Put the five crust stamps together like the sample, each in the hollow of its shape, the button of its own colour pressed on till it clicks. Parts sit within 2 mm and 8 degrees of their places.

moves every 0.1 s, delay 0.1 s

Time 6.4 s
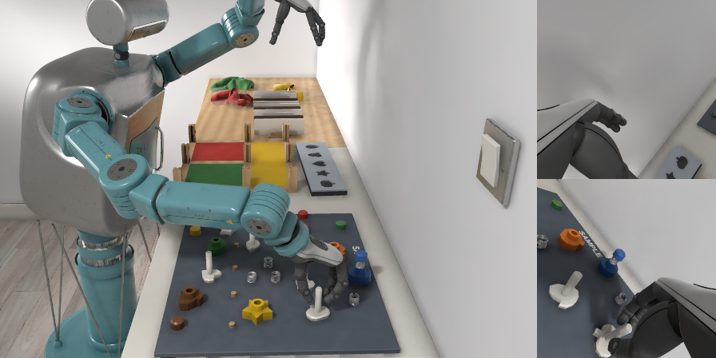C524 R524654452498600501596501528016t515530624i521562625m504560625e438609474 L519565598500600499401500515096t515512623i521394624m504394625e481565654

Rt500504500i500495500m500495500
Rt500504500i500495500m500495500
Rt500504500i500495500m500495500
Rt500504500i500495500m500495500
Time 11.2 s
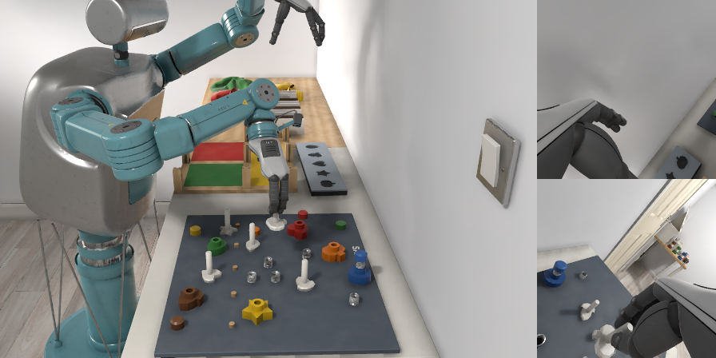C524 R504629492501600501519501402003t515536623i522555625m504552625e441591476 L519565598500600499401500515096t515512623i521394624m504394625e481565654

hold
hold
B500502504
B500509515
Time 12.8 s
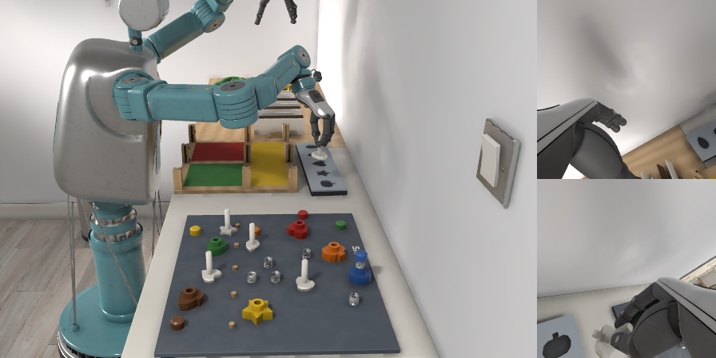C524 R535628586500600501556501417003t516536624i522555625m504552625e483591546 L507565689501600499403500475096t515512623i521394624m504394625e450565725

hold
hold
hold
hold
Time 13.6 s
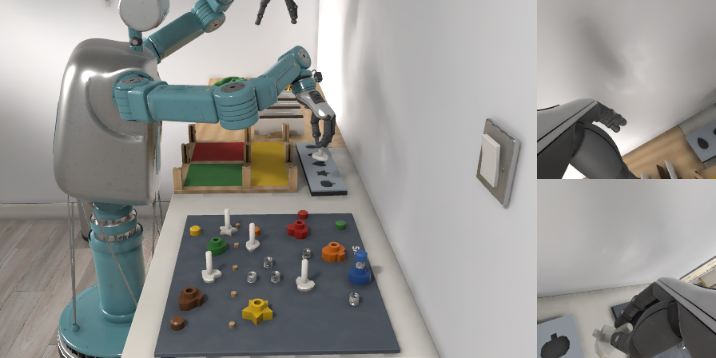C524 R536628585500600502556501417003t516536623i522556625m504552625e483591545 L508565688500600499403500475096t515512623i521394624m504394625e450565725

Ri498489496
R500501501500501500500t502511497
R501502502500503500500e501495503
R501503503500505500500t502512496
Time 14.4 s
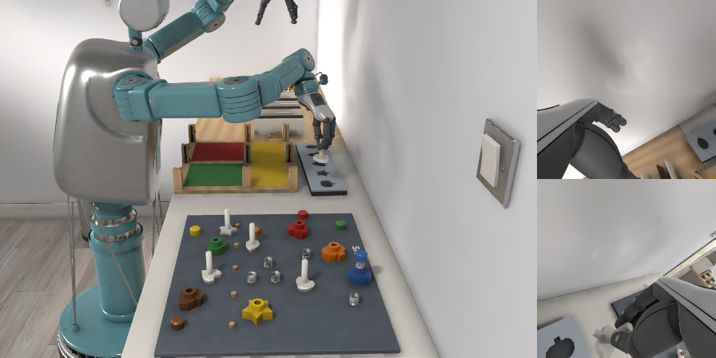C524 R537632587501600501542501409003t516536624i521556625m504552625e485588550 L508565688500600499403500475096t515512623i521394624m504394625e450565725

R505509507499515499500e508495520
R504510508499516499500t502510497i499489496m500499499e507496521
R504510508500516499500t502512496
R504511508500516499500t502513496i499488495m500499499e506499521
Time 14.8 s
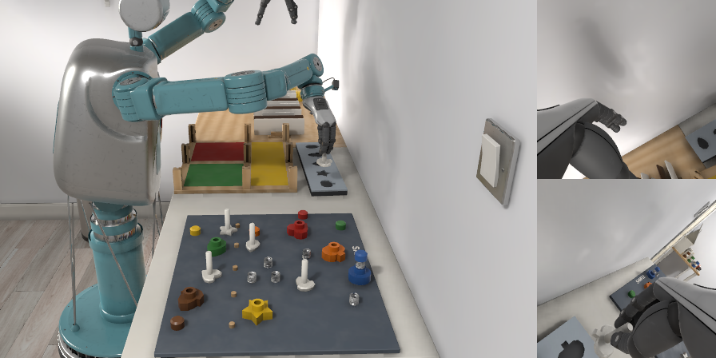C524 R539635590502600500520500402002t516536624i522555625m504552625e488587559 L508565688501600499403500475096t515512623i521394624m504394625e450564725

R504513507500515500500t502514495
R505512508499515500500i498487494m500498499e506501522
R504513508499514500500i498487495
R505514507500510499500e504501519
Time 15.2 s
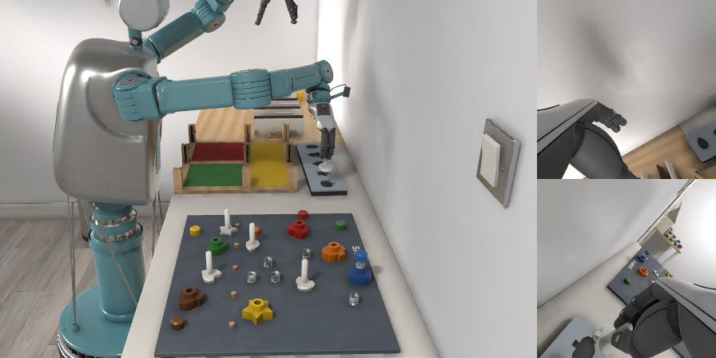C524 R541641594502600499498499400002t516537624i521555625m504552625e491588568 L508565688500600499403500475096t515512623i521394624m504394625e451565725

R504518505500506499500e502500514
R503518502e502499511
R502518501500501500500
R502511500e501500504
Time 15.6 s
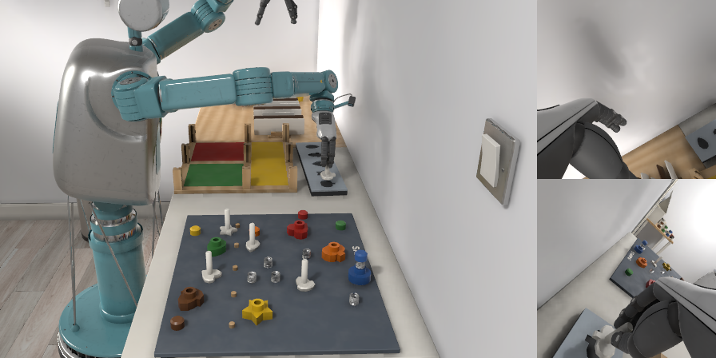C524 R542648595503600499493499400002t516537624i522555625m504552625e492588573 L508565688500600499403500475096t515512623i521394624m504394625e450565725

R501507500
hold
hold
hold
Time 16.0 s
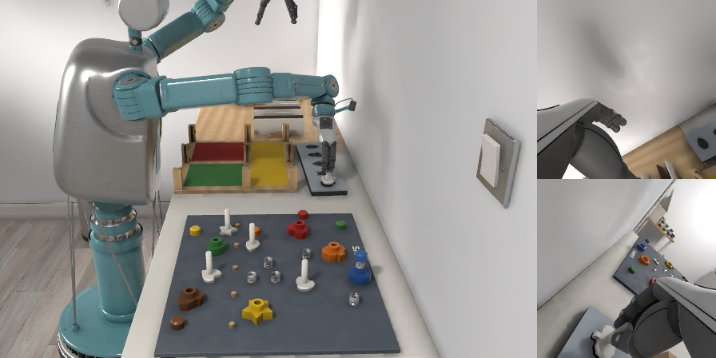C524 R542650595503600499493499400002t516537624i522555625m504552625e492588573 L508565688500600499403500475096t515512623i521394624m504394625e450564725

hold
R500501500499501501500
R499502500497502501500
R499502501496503501500
R499501501497502501500e501499510
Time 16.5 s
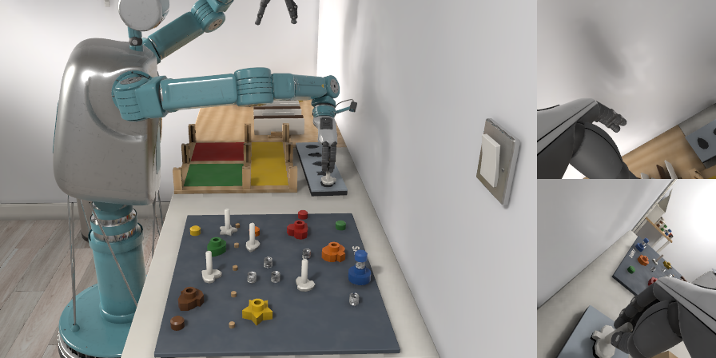C524 R542651595502600496491497400002t516537624i522555625m504552625e492589576 L508565688500600499403500475096t515512623i521394624m504394625e450564725

R499502501498501501500
R499502501e500496505
hold
R500501500
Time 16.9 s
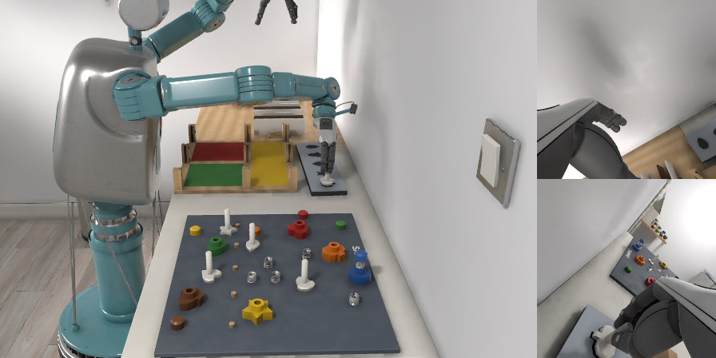C524 R542651595501600494489494401002t516537624i522555625m504552625e492588578 L508565688500600499403500475096t515512623i521394624m504394625e450564725

R500502500
R501503500
R501503500
R501503500
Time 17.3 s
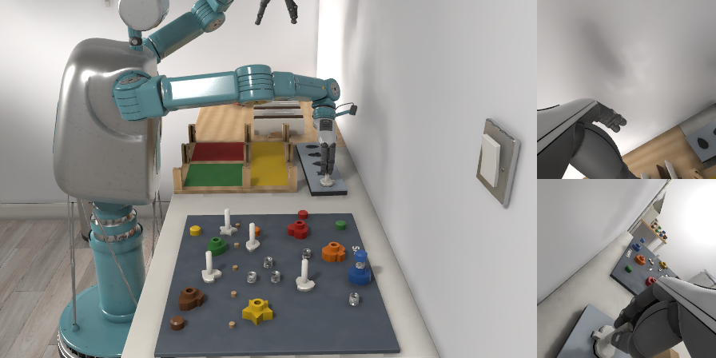C524 R542652595501600494489494401002t516537624i522555625m504552625e492589578 L508565688500600499403500475096t515512623i521394624m504394625e450564725

hold
R500501500
hold
hold
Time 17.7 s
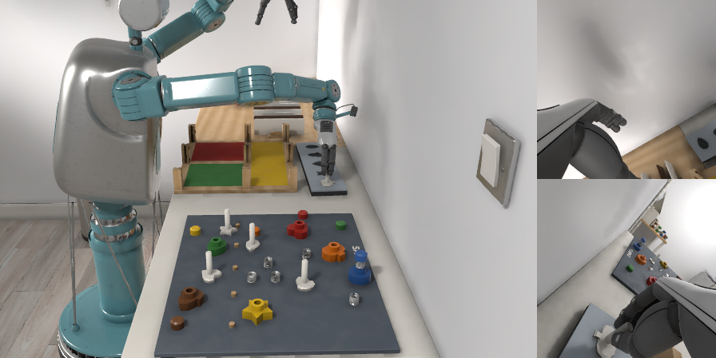C524 R542653595501600494489494401002t516537624i522555625m504552625e492589578 L508565688500600499403500475096t515512623i521394624m504394625e450564725

hold
Rt502507498i499493497m500499500
Rt500501500i500499500m500499500
Rt500499500i500501500m500501500
Rt500498500i500502500m500502500
Rt500498500i500502500m500503500
Rt500497500i500503500m500504500
Rt500492500i500510499m500513500
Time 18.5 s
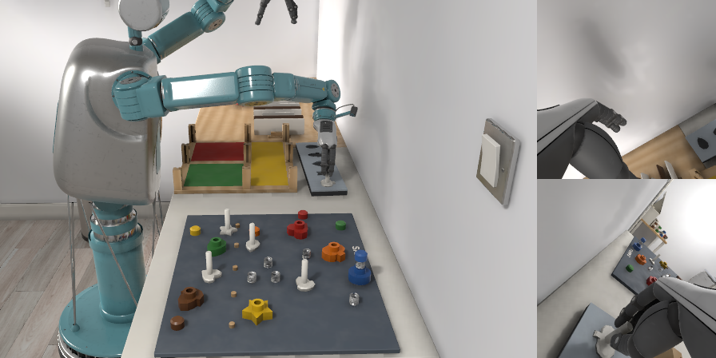C524 R542653595501600494489494401007t515534624i522558626m504554625e492589578 L508565688500600499403500475096t515512623i521394624m504394625e450564725

Rt500488500i499512499m500513499
Rt500491500i499510500m500513500
Rt500496500
hold
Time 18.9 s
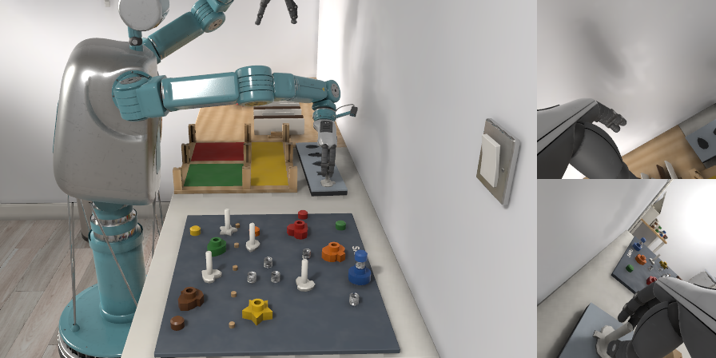C524 R542653595501600494489494401031t515523624i521570625m504568625e492589578 L508565688500600499403500475096t515512623i521394624m504394625e450564725

hold
R500499500
R500496500
R500490500
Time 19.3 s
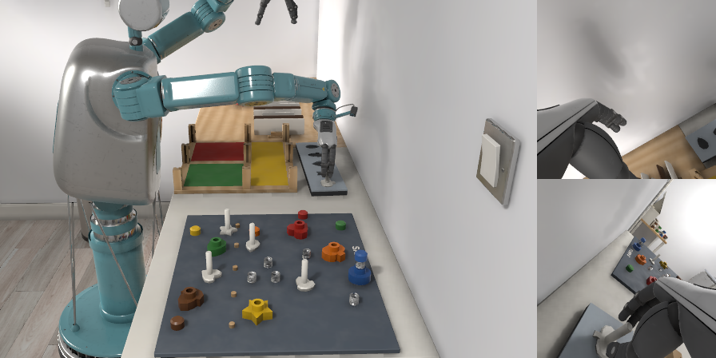C524 R542652595501600494489494401032t515524624i521570626m504570625e492589578 L508565688500600499403500475096t515512623i521394624m504394625e450564725

R500484501
R500480501
R499479500
R500482499
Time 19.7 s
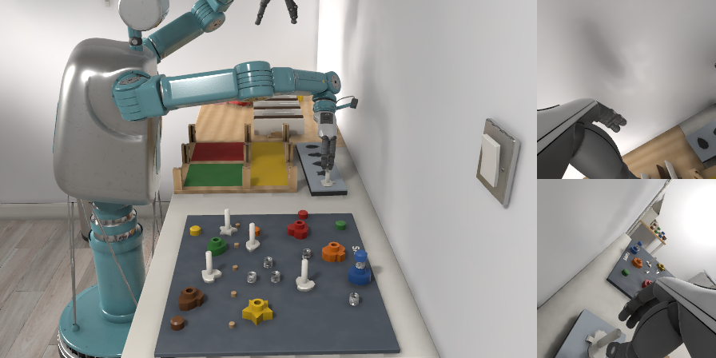C524 R542645596501600494489494401032t515524624i521570626m504570625e492585578 L508565688500600499403500475096t515512623i521394624m504394625e450564725

R500488499
R501493500
hold
R500499500
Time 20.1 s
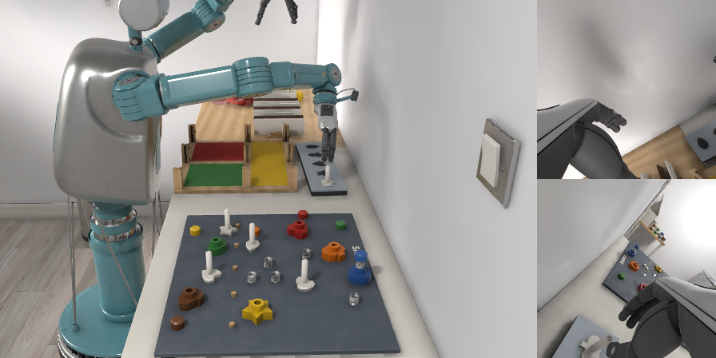C524 R542641595501600494489494401032t515524624i521570626m504570625e491584578 L508565688500600499403500475096t515512623i521394624m504394625e450564725

hold
hold
R499499498e499495499
R498497495
R495494491500499500500e496487490
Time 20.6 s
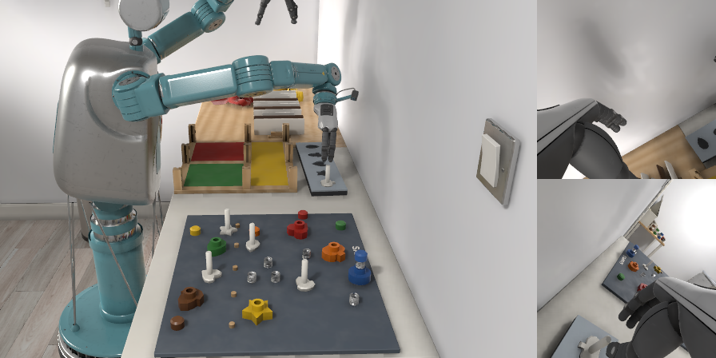C524 R542641594501600494489494401032t515524624i521570626m504570625e491582577 L508565688500600499403500475096t515512623i521394624m504394625e450565725

R492491486500498500500
R487489481500496500500
R484490475500494500500
R480494468500491501500
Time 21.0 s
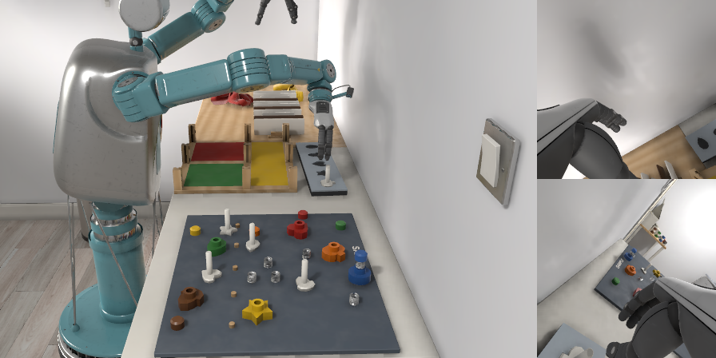C524 R537637587502600494495494400032t515524624i521570626m504570625e488576566 L508565688500600499403500475096t515512623i521394624m504394625e450565725

R478499462500489501500e481491453
R475501458500488501500
R472501456499488500500
R471500454499487500500
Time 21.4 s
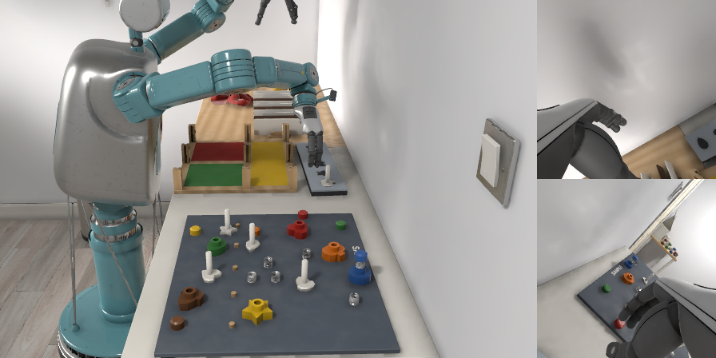C524 R527636570503600494512494401032t515524624i521570626m504570625e478574544 L508565688500600499403500475096t515512623i521394624m504394625e451565725

R472500454500487501500
R474501455500487501500
R475502457499487501500
R475503457499486500500
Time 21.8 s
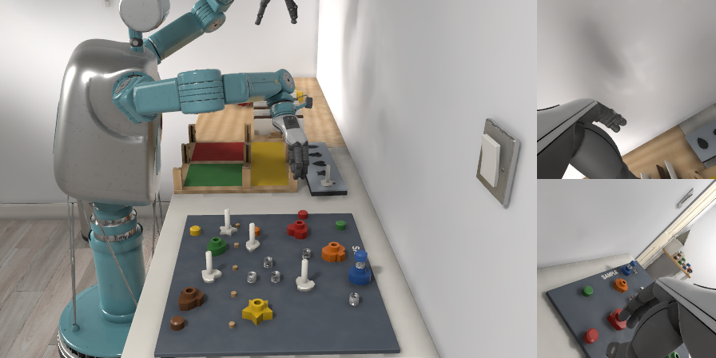C524 R516637551503600494531493405032t515524624i521570626m504570625e461582523 L508565688500600499403500475096t515512623i521394624m504394625e451565725

R474503456499486500500
R472502455500487500500e441553469
R471500455499488501500e438551478 Le498498501
R472501455499488500500
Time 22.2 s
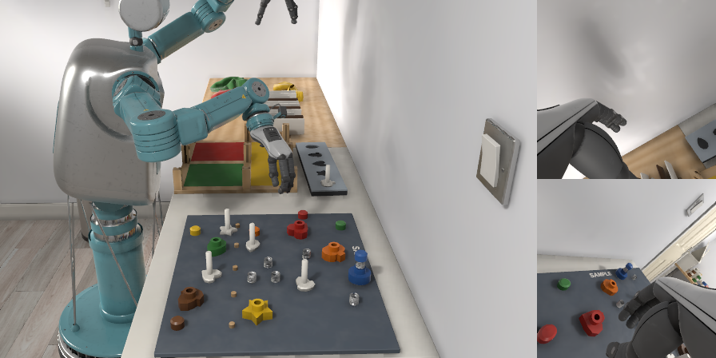C524 R505637533505600495549493413032t515524624i521570626m504570625e437602509 L507565688501600499403500475096t515512623i521394624m504394625e450564725

R473504456499490500500
R475511461499493500500
R478519467499496501500
R485525479
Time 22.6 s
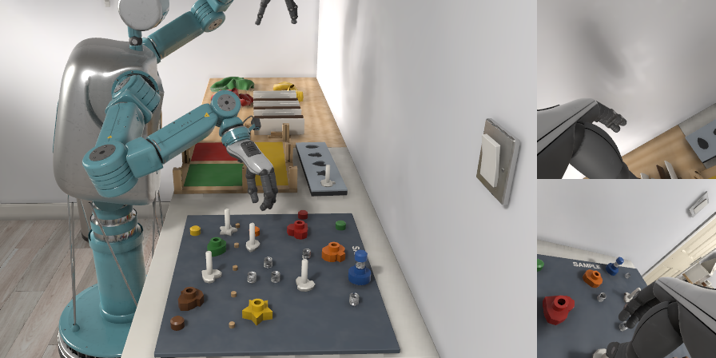C524 R494641516505600495558493419032t515524624i521570626m504570625e414617509 L507565688501600499403500475096t515512623i521394624m504394625e450564725

R493528490500499500500
R498526497
R500522499e494505502
R500515499
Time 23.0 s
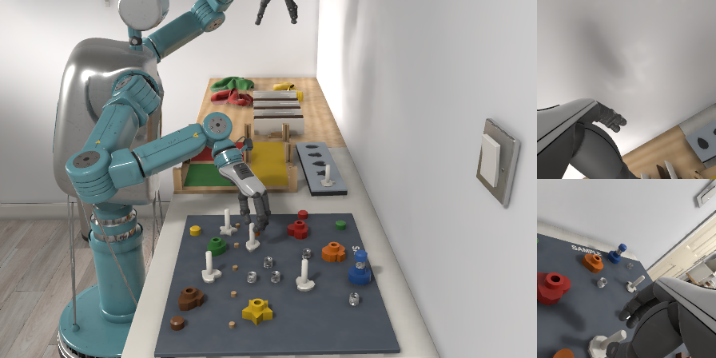C524 R492652513505600494559493420032t515524624i521570626m504570625e408620510 L508565688501600499403500475096t515512623i521394624m504394625e450564725

R500509500
R500503500
hold
hold
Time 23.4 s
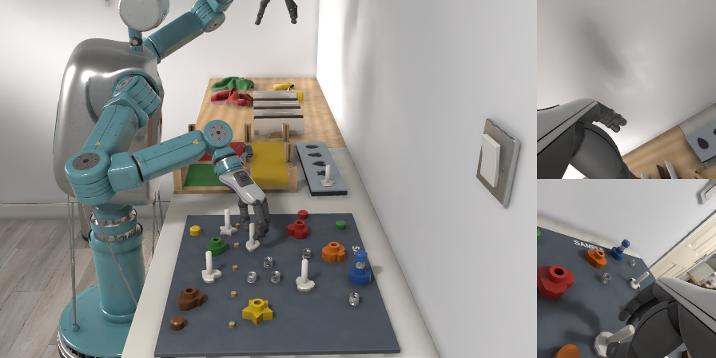C524 R492654513505600495559493420032t515524624i521570626m504570625e408620510 L508565688500600499403500475096t515512623i521394624m504394625e450564725

R499500500
R497500500
hold
hold
hold
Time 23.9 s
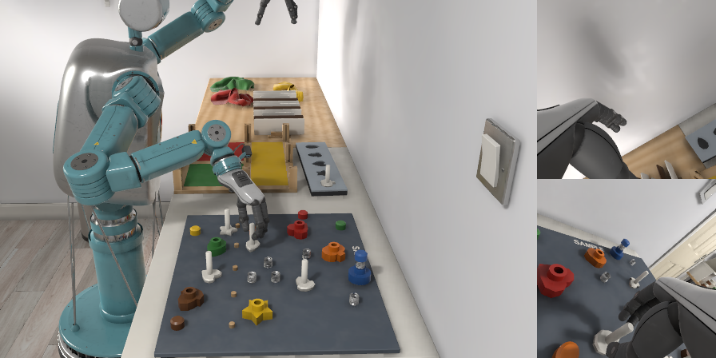C524 R492654513505600495559492420032t515524624i521570626m504570625e407621511 L508565688500600499403500475096t515512623i521394624m504394625e450564725

Rt500504500i500494500m500495500
hold
Rt500504500i500494500m500495500
Rt500503500i500494500m500495500
Rt500503500i500494500m500495500
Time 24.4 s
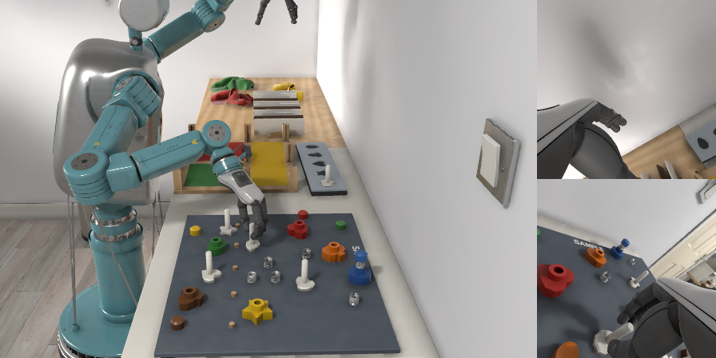C524 R492654513505600495559493420021t515528624i521564626m504565625e407621511 L508565688500600499403500475096t515512623i521394624m504394625e450564725

Rt500503500i500494500m500495500
Rt500503500i500494500m500495500
Rt500503500i500494500m500495500
Rt500504500i500494499m500495500
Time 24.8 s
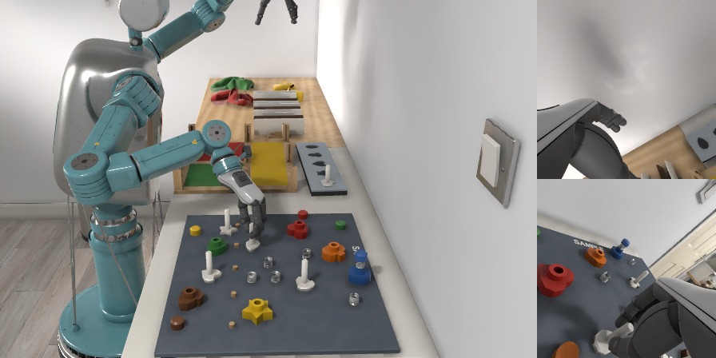C524 R492654513505600495559493420011t516531624i521556626m504558625e407621511 L508565688500600499403500475096t515512623i521394624m504394625e450564725

Rt500504500i500494499m500495500
Rt500502500m500495500
Rt500501500i500499500m500497500
Rt500506498i499496498m500499499
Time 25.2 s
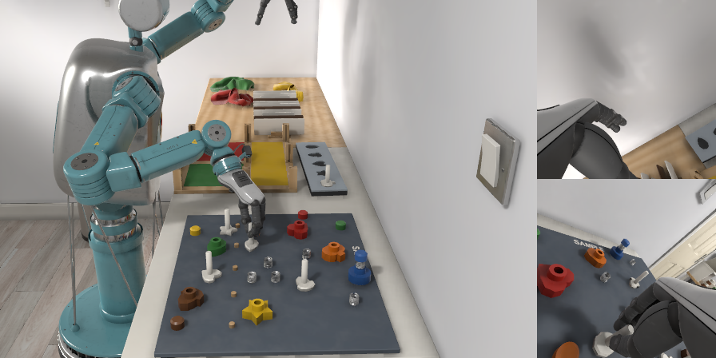C524 R492654513505600495559493420006t515532625i521553626m504553626e407621511 L508565688500600499403500475096t515512623i521394624m504394625e450564725

Rt501512496i499493497m500499498
hold
Ri500492497m500497498
hold
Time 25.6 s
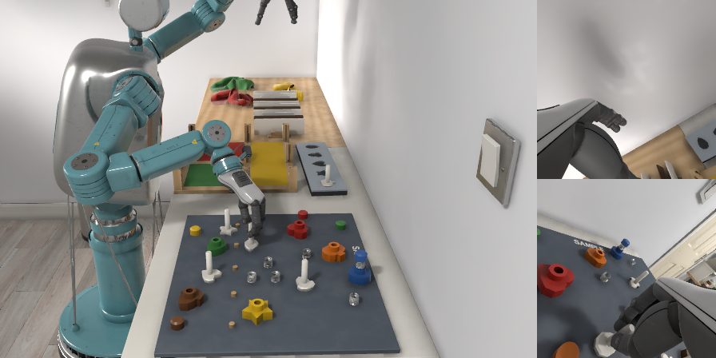C524 R492654513505600495559493420003t515535623i521552625m504554625e407621511 L508565688500600499403500475096t515512623i521394624m504394625e450564725

Rt501509498
Ri499494498m501496499
hold
hold
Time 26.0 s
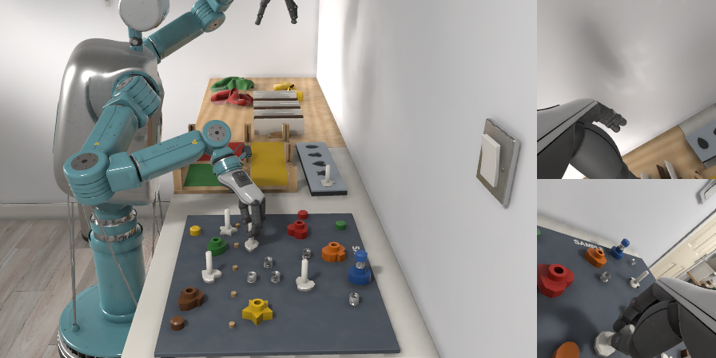C524 R492654513505600495559493420003t515535624i522551625m504554625e407621511 L508565688500600499403500475096t515512623i521394624m504394625e450564725

R499497500t502510497i499493498m500495498
R499493499
R499487499
R500482500
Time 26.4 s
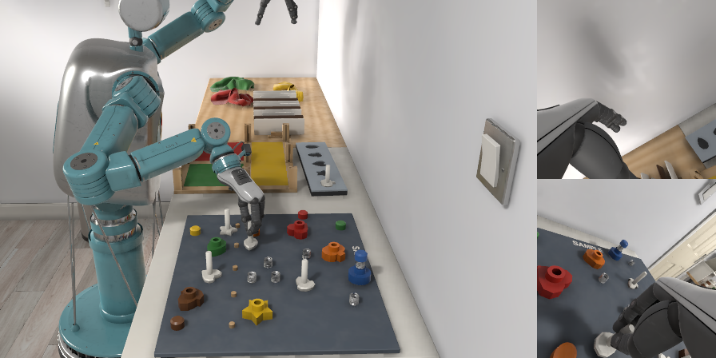C524 R491651513505600495559493420002t515535624i522551626m504554625e407620511 L508565688500600499403500475096t515512623i521394624m504394625e450564725

R501475501e509498498
R502470503
R504466511500498500500
R506465520500496500500e521480494
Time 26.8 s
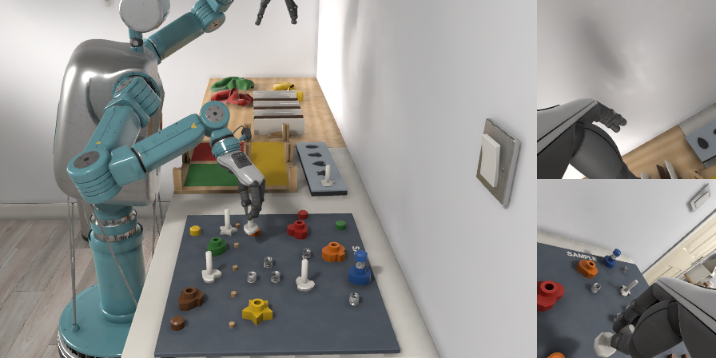C524 R492640515505600495560492420002t515535624i522551626m504554625e412618509 L508565688500600499403500475096t515512623i521394624m504394625e450565725

R508470531500493500500
R510479539500490501500
R512489545500486501500
R514495548500484500500
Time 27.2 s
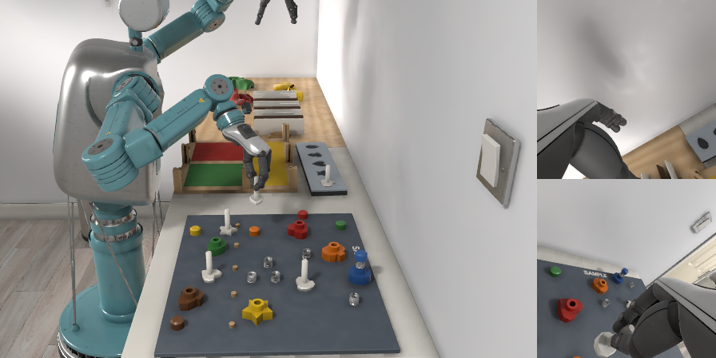C524 R496630530506600495570493429002t515535624i522551625m504554625e422610508 L508565688500600499403500475096t515512623i521394624m504394625e450564725

R513498550500483500500
R513499550500483500500t503512497i499493497m501495498
R514501550501483500500t503513496i499492496m501494497
R514502550501483500500t503515495i499491496
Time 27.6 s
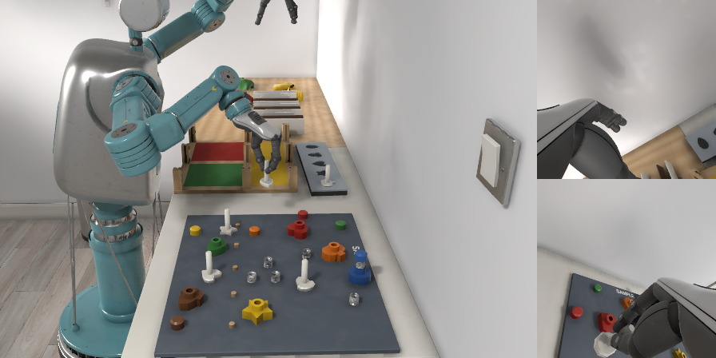C524 R502630551507600496585492449002t516535624i522550625m504554625e435601509 L508565688500600499403500475096t515512623i521394624m504394625e450564725

R514502550501483500500
R514501549501483500500t502515495i498490496m500493497
R515500549501482500500e533478515
R515500549500482500500
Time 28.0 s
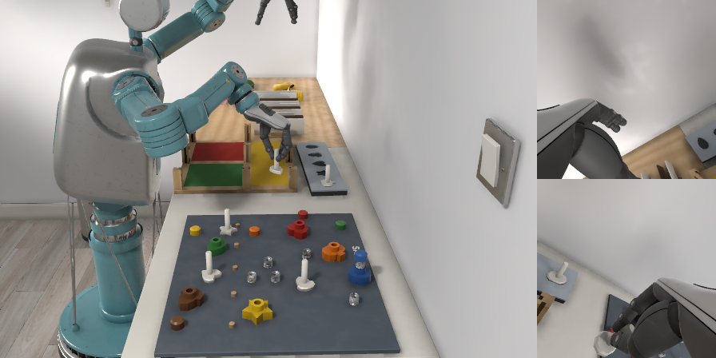C524 R508630572507600498596493471001t516536624i521550625m504553625e450593514 L508565688500600499403500475096t515512623i521394624m504394625e450564725

R514500550500483500500e532478522
R515502550501483500500
R515500549501483500500
R513499549501483500500e528485527
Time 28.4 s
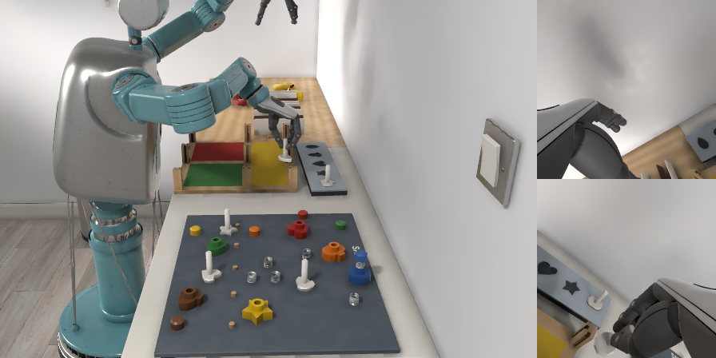C524 R514631593506600500600494496001t516536624i521550625m503553625e464585524 L508565688500600499403500475096t515512623i521394624m504394625e450564725

R514498549500483499500
R516497550500482499500
R516497550501482500500e523490530
R515497549501483500500
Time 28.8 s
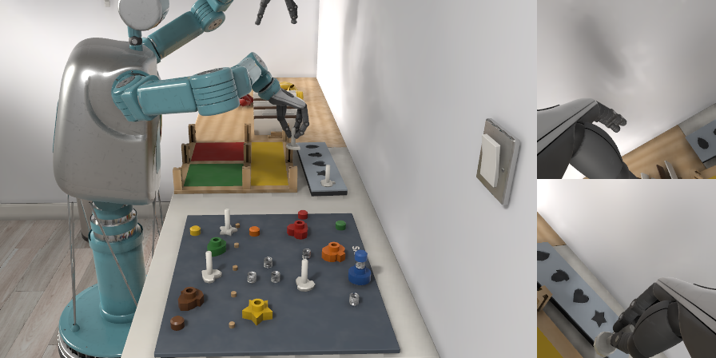C524 R520630613506600502598494521001t516536624i521550625m503553625e475579537 L508565688500600499403500475096t515512623i521394624m504394625e450564725

R514499547501483499500
R514500547501483499500
R515501548501483500500e518498534
R516501550500483500500
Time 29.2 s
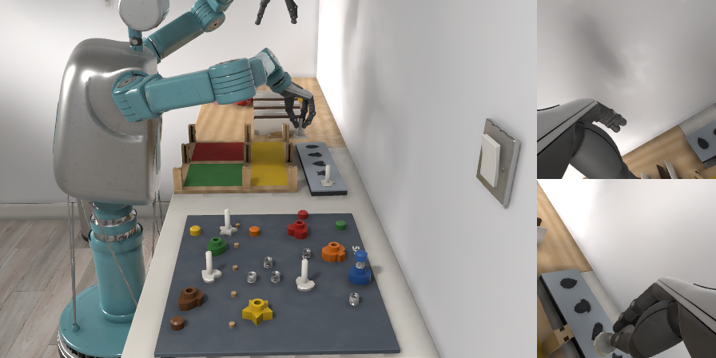C524 R526630634505600503590494543001t516536624i521550625m503553625e483578550 L508565688501600499403500475096t515512623i521394624m504394625e450564725

R516501551500482499500
R514501550501483499500
R513504547501484500500
R512509543501486500500e510509537
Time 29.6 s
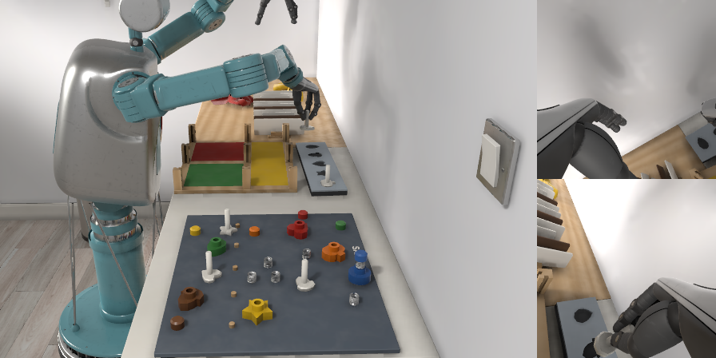C524 R532631655504600504577494564000t516536624i521550625m503553625e489580567 L507565688500600499403500475096t515512623i521394624m504394625e450564725

R511519537501489499500
R509526531500493499500
R506530521
R504529512501499500500
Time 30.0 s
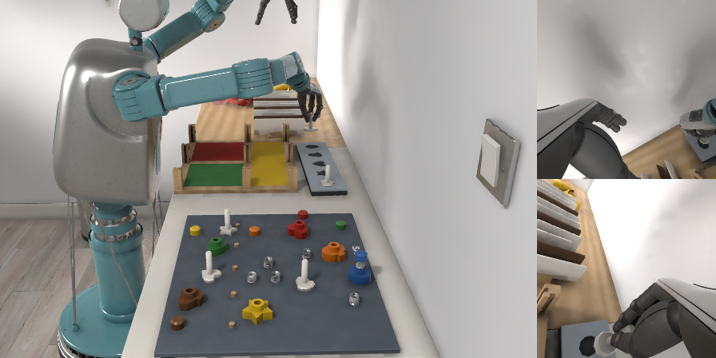C524 R535640668504600505569494572000t516536624i521550625m503553625e492586580 L508565688500600499403500475096t515512623i521394624m504394625e450564725

R501526504501499500500t500512496i499492497
R500521501t500510497i499494497m501494497e501508502
R501515500500500499500
R502509500
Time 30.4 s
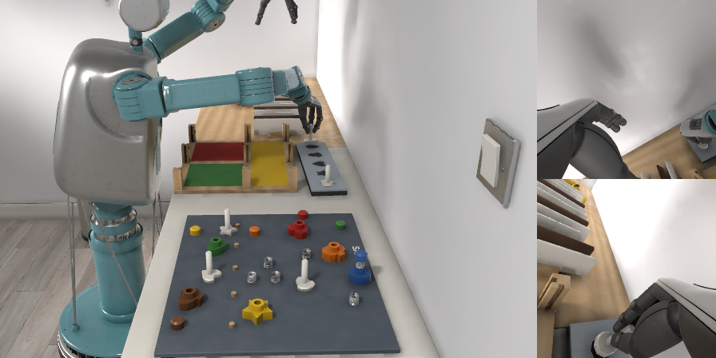C524 R536649669504600505568493573001t515536624i521550625m504553625e493590581 L508565688501600499403500475096t515512623i521394624m504394625e450564725

R501505500i500494498
hold
hold
hold
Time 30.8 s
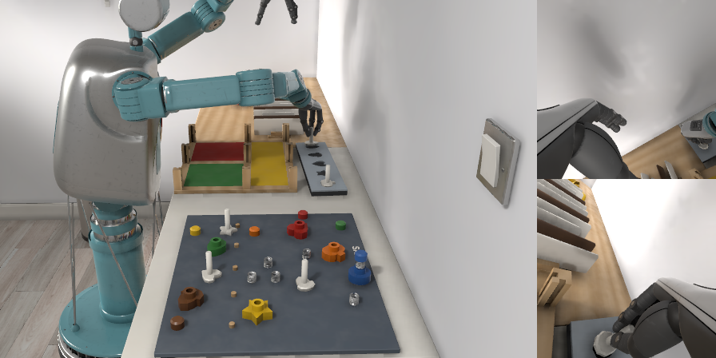C524 R536650669504600505568493573001t515536624i522550625m504553625e493591582 L508565688500600499403500475096t515512623i521394624m504394625e450564725

R501500500500498500500
R502500500500496500500
R503501500499496500500
R502502500499496500500
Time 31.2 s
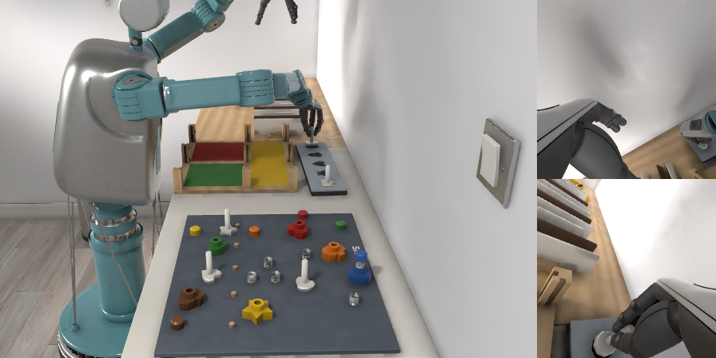C524 R537651669504600505565493576001t515536624i522550625m504553625e493591582 L508565688500600499403500475096t515512623i521394624m504394625e450564725

R501503501500497500500
R500503500
R500503500
R501502500
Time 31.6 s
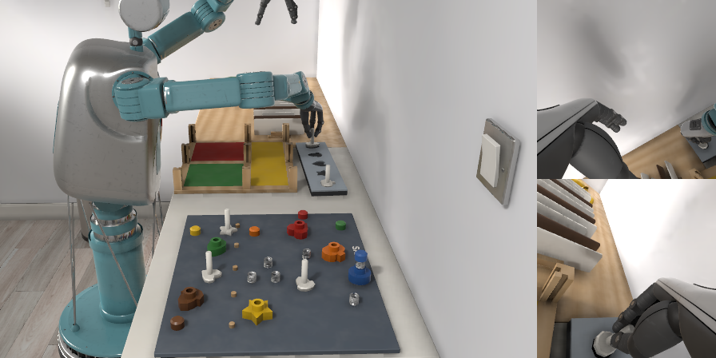C524 R537652670504600505563493577001t515536624i522550625m504553625e493592582 L508565688500600499403500475096t515512623i521394624m504394625e450564725

R501502500
hold
R500502500
R500503500
R500503500
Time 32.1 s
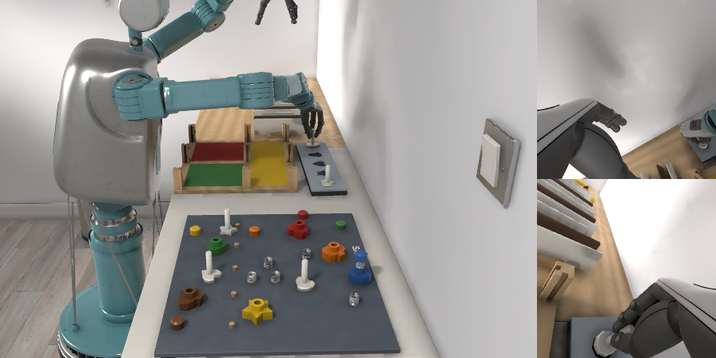C524 R537652670504600505563493577001t515535624i522550625m504553625e493593582 L507565688501600499403500475096t515512623i521394624m504394625e450564725

R500504500t501512496i499493497
Rt501514495m501493497
Rt501516495i498492497
hold
hold
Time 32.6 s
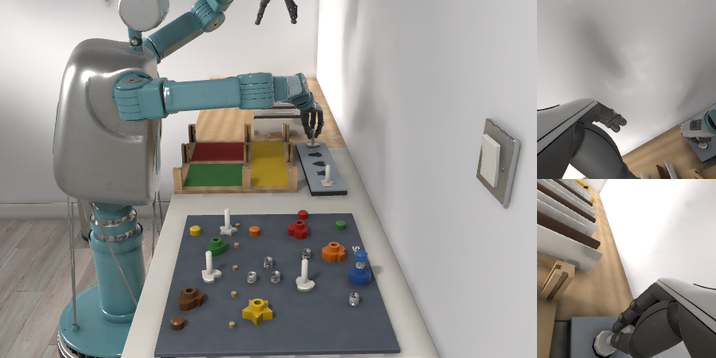C524 R537652670504600505563493577001t515535624i521549625m504553625e493593582 L507565688501600499403500475096t515512623i521394624m504394625e450564725

R500502500
R500500500
R499499499
R499499499500501501500
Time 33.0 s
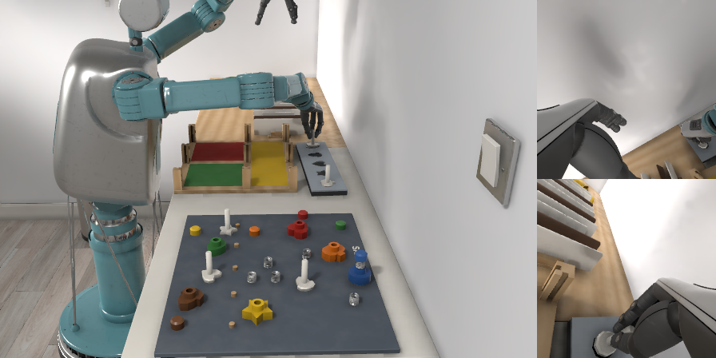C524 R537652669504600505563493577001t515536624i520549625m504554626e493593582 L508565688500600499403500475096t515512623i521394624m504394625e450564725

R500499499500502500500t501511497i500495498m500493497
R500499500500502500500
R500501500
Rt501511496
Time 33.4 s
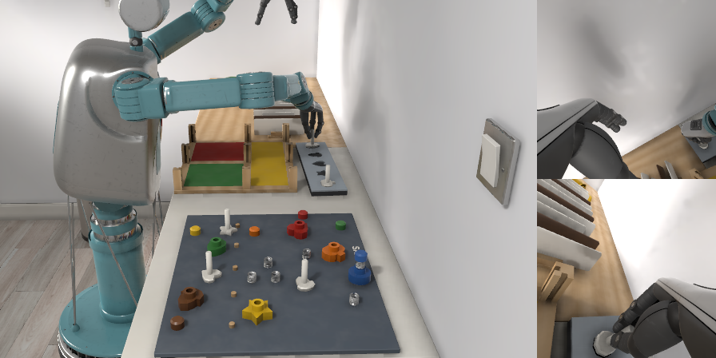C524 R537652669504600505565494576001t515536625i521550625m504554626e493592582 L508565688500600499403500475096t515512623i521394624m504394625e450564725

R500502499
R500502499
R500503500
R501502500
